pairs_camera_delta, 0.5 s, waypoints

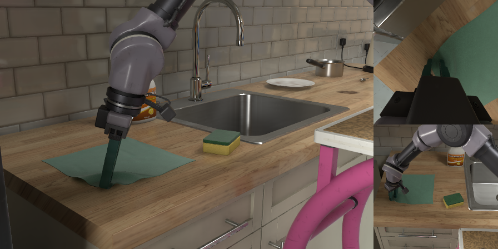R -151 101 795, -26 93 26, -1 -27 96, 19. Camera 1236, 0 -96 -27

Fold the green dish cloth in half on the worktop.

position x=+1 y=+3 z=+2 rotation rx=+0.0 ry=+0.0 rz=+0.0 grip=-15
